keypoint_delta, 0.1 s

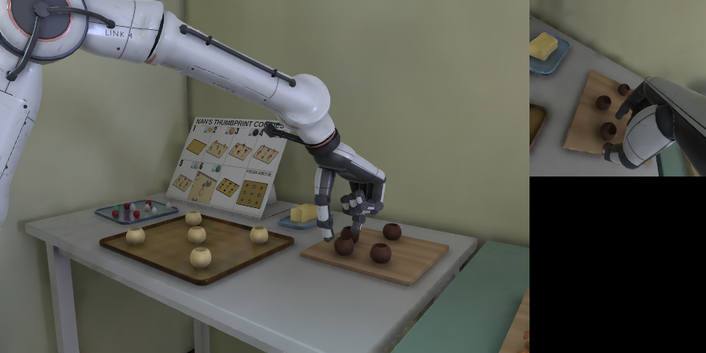R 160 273 839, 0 100 0, 82 0 58, 34, tips 21 28 177, 21 105 178, 9 61 105, -14 57 94, -30 56 85. Base. Camera 343, 0 19 98, 100 1 0

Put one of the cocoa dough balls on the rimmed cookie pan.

R503520504506501505493501497t500505500i500493500m500500500r500500500l500500500 B500500500
